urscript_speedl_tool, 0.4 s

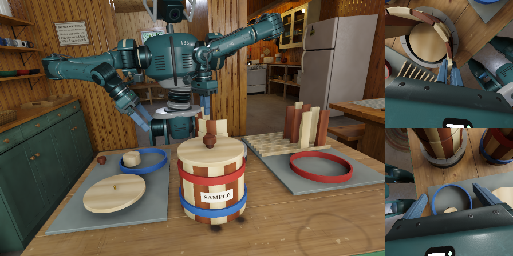R -174 201 699, 54 84 6, 11 0 -99, 110. L 36 201 789, 1 100 0, -53 0 85, 8. Base. Camera 372, -2 32 95, 100 8 0

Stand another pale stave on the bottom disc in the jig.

speedl(in_tool([0.000, 0.000, 0.000, 0.00, 0.00, 0.00]), a=5) # right
rq_move(0) # right
speedl(in_tool([0.004, 0.001, 0.026, 0.00, 0.00, 0.00]), a=5) # left
rq_move(255) # left
set_base([0.000, 0.000, 0.000])
